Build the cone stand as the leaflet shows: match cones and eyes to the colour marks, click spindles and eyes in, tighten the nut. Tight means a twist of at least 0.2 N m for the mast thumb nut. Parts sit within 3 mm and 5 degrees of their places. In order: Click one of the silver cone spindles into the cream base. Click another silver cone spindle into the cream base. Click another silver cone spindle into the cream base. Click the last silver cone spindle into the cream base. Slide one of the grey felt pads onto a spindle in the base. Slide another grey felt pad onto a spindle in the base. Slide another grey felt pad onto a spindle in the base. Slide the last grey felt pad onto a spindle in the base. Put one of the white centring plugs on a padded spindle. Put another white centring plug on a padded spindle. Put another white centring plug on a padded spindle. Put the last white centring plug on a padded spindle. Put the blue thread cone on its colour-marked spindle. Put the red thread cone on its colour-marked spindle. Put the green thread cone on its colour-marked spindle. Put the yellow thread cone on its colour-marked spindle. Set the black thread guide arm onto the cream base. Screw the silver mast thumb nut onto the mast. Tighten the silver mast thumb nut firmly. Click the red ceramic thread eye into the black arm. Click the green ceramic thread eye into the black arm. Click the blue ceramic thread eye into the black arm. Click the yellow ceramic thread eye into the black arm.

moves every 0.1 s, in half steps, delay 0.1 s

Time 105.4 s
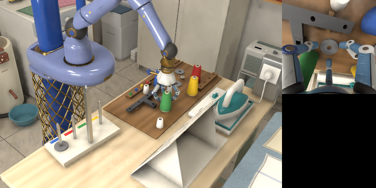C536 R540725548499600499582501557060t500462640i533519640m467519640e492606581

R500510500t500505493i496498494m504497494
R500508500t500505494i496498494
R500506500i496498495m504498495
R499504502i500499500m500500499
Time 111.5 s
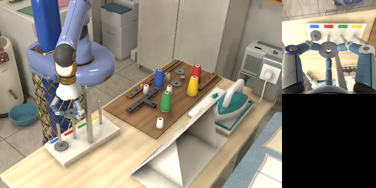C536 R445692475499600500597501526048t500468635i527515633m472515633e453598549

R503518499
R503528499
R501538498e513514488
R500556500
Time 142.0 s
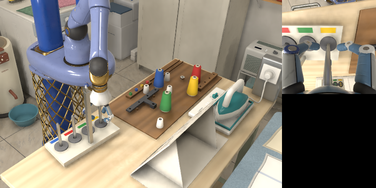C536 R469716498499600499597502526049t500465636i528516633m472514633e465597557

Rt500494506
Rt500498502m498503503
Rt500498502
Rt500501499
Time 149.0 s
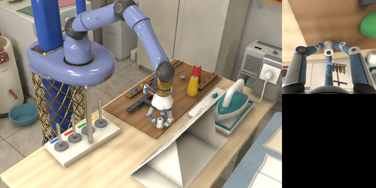C536 R533721501499600499597501526032t500476647i520512647m479512647e493620559

Rt500505500i494497499m505497500
Rt500500499i499499499m502499500
Rt500504498i495496497m505498497
Rt500507497i490494495m509495495
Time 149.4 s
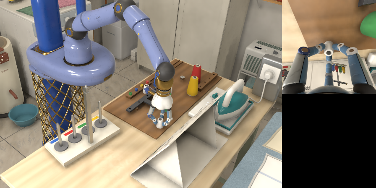C536 R533721501499600499597501526023t500480647i516510648m483510648e493620559

Rt500510496i487492494m511494494
Ri488493494
hold
R500496500
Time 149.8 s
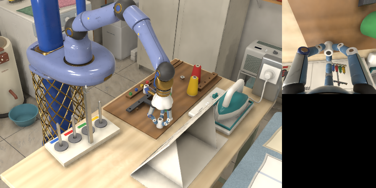C536 R533721501499600499597501526021t500480646i515509647m484509646e493620559

R500492500m510494495
R500488500
R501482498
R501474498
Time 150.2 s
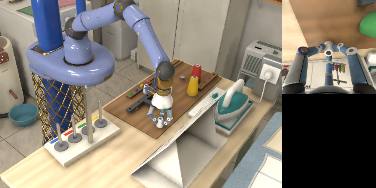C536 R533720501499600499597501526021t500480646i515509647m484509646e493619560

R502472501
R502482501
R500494500
hold
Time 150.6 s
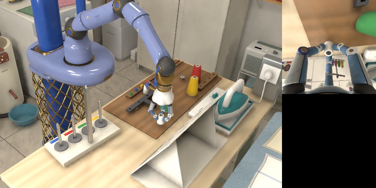C536 R533715501499600499597501526021t500480646i515509647m484509646e492617560

hold
R493462502
R482426502
R456408502
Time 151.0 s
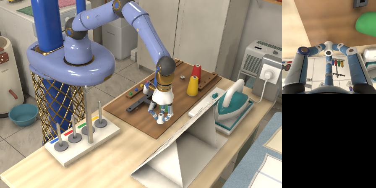C536 R533713501499600500597501526021t500480646i515509647m484509646e491616561

R431418501
R408434498
R393452499
R390462500e446450522
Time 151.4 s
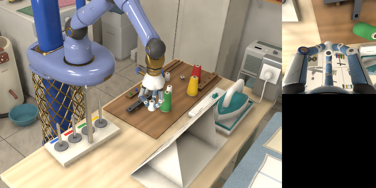C536 R519696501500600499597501526021t500480646i515509647m484509646e481602565

R388466501
R386466504
R386466506
R389468503
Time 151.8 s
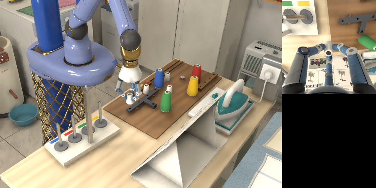C536 R496688502500600499597500526021t500480646i515509647m484509646e468592569

R390468501
R389466497
R390466491
R391468476
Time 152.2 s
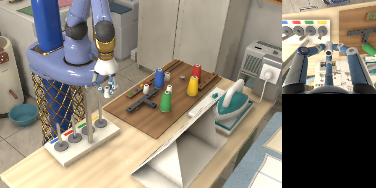C536 R473681502500600499597500526021t500480646i515509647m484509646e456585573

R398474460
R407480435m510493495
R419488416
R432496406e512540421
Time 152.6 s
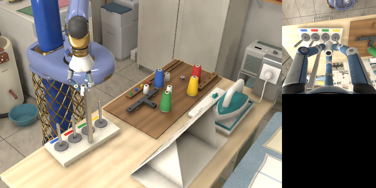C536 R452675494500600499597500526021t500480646i515509647m484509646e450585569

R440502403e508550415
R447510401
R452520404
R464542428
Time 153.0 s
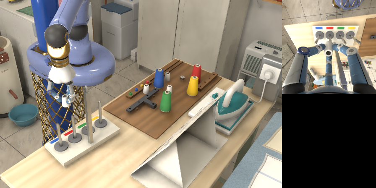C536 R439675475499600500597501526021t500480646i515509647m484509646e451595551

R478556457
R492540482
R498516495
R502502501
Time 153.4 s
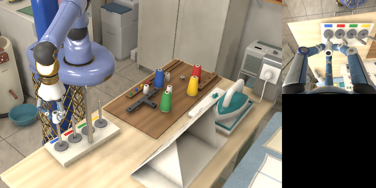C536 R433684464499600500597501526021t500480646i515509646m484509646e448604540

hold
Ri490493495m510492495
hold
R500502500
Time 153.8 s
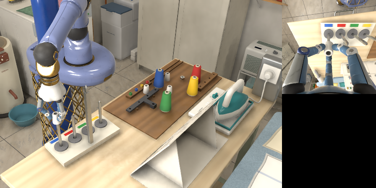C536 R433685464499600499597501526021t500480646i515509646m484509646e449604540

R500508500
R500518500
R500526500
R500542500
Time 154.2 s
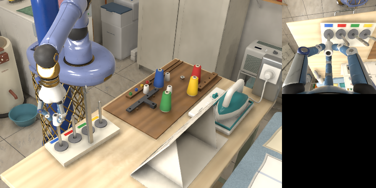C536 R433687464499600499597501526021t500480646i515509646m483509646e449604540

R500560500
R500574500
R500582500e513528479
R500578500
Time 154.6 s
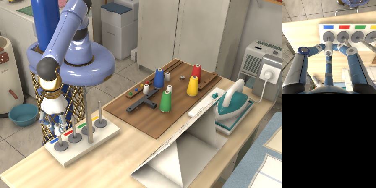C536 R433700464499600500597501526021t500480646i515509646m483509646e449608537

R503568499
R500552500
R499536502
R499522502
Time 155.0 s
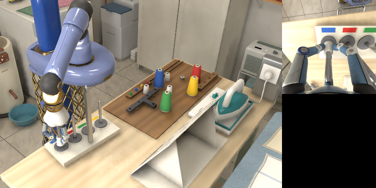C536 R433714464499600500597501526021t500480647i515508647m484509646e451613533

hold
hold
R500500500
hold
Rt500505498i495497498m505496497
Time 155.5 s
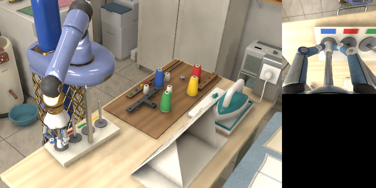C536 R433716464499600499597501526021t500480646i515508647m484509646e451614532

Rt500500501i499500500m501500500
Rt500499500i501500500m499500500
Rt500498500i501501500m499501500
Rt500498499i502501499m498501499
Rt500497500i502501500m497501500
Rt500494500i508504500m494503500
Rt500496500i507504500m495503500
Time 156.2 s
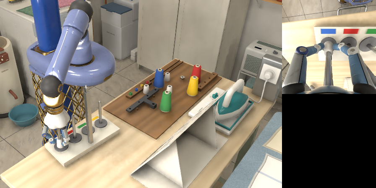C536 R433716464499600499597501526028t500476647i517510647m481510646e451614532

Ri505503500
hold
hold
hold
R503466499
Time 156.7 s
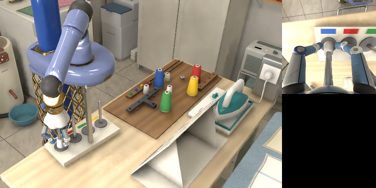C536 R433716464499600499597501526038t500473647i523513647m476513646e451614532

R503428499
R502402501
R502396507t500498500i502501500m499501500
R508400524e504454545
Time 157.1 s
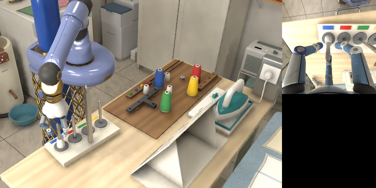C536 R434700464499600499597501526038t500473647i523513647m476513646e450609536

R516410547
R525442572m499501500
R530472592
R530492602
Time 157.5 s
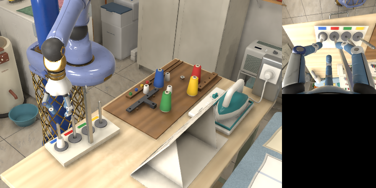C536 R437685475499600498597501526042t500471647i525514647m475514646e451598548

R531500607
R537502607
R546502602
R557506596
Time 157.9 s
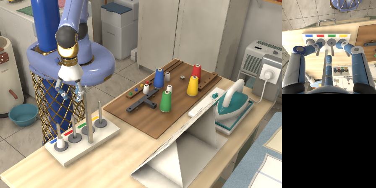C536 R445685496499600498597501526042t500471647i525514647m475514646e450586566

R568512589
R579516578
R586518571
R592518562
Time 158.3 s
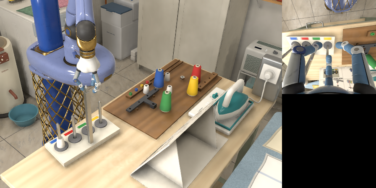C536 R459687514499600499597501526042t500471647i525514647m475514646e446581580

R594518556
R593520554e531504514
R595520555
R595518553
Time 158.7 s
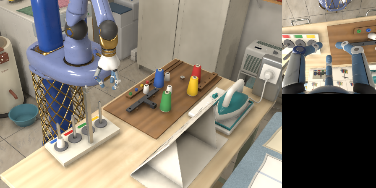C536 R479691526498600499597502526042t500471647i525514647m475514646e449581584

R592516551
R592514551
R592516551
R594518550
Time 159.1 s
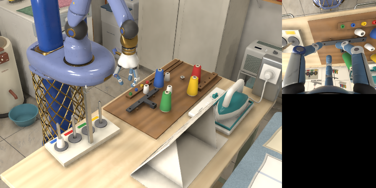C536 R498694537498600499597502526042t500471647i525514647m475514646e457583586

R596522551
R593522552
R593522554
R595520555
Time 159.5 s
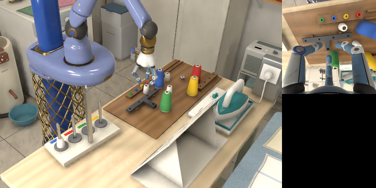C536 R516698546498600499597502526042t500471647i525514647m475514646e468587588

R595518555
R595516555e557534525
R592518551
R573534539
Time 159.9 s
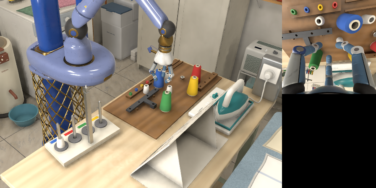C536 R539703559498600499597502526042t500471647i525514647m475514646e480593591

R546546525
R522534511
hold
R498500499
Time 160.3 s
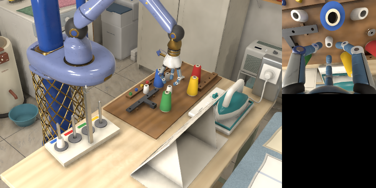C536 R547710564498600499597502526042t500471647i525514647m475514646e489600594

hold
hold
hold
R502514501
R504532501
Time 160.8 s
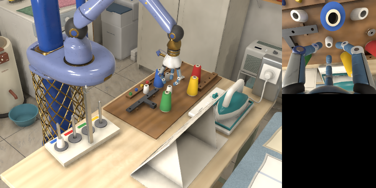C536 R547710564499600499597501526042t500471647i525514647m475514646e489600593

R502542501
R500542500
R500532500
R500522500
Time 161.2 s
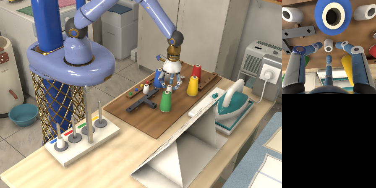C536 R548718564499600499597501526042t500471647i525514647m475514646e492604592

R500512500
hold
hold
Rt500503500i497499500m502499500
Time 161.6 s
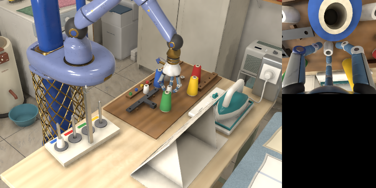C536 R548721564499600499597501526042t500471647i525514647m475514646e494605592

Rt500505500i495497500m504498500
Rt500505500
Rt500505500i495497500m504498500
Rt500505500i495497500m504498500
Rt500505500i495497500m504498500
